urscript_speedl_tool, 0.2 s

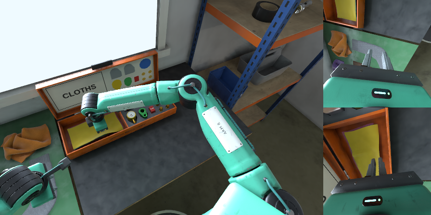R -237 752 429, -6 99 11, 49 12 -86, 9. L -335 666 159, -14 95 26, 47 30 -83, 30. Base. Camera 842, 5 80 60, 100 -6 0

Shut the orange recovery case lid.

speedl(in_tool([0.022, -0.046, -0.171, 0.07, 0.00, 0.00]), a=5) # right
rq_move(224) # right
speedl(in_tool([0.000, 0.000, 0.000, 0.00, 0.00, 0.00]), a=5) # left
rq_move(185) # left
set_base([0.000, 0.000, 0.00])
